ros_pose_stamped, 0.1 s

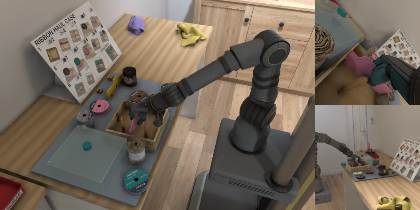R 467 160 50, 14 -4 -99, 99 -8 15, 0, tips 12 33 104, 20 42 105, 4 44 105. Base. Camera 180 770 749, 24 -70 -67, -95 -32 0
pose: {position: {x: 0.4670, y: 0.1598, z: 0.0498}, orientation: {x: 0.735, y: 0.674, z: 0.039, w: 0.064}}
gripper: {position: 0.0000}
thumb: {thumb_x: 0.0120, thumb_y: 0.0327, thumb_z: 0.1038}
index: {index_x: 0.0202, index_y: 0.0421, index_z: 0.1053}
middle: {middle_x: 0.0042, middle_y: 0.0442, middle_z: 0.1054}
base: {forward: 0.0000, left: 0.0000, turn_left: 0.000}

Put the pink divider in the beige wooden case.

pose: {position: {x: 0.4667, y: 0.1599, z: 0.0430}, orientation: {x: 0.735, y: 0.674, z: 0.038, w: 0.064}}
thumb: {thumb_x: 0.0174, thumb_y: 0.0591, thumb_z: 0.0900}
index: {index_x: 0.0149, index_y: 0.0269, index_z: 0.0976}
middle: {middle_x: 0.0042, middle_y: 0.0312, middle_z: 0.0979}
base: {forward: 0.0000, left: -0.0002, turn_left: 0.000}
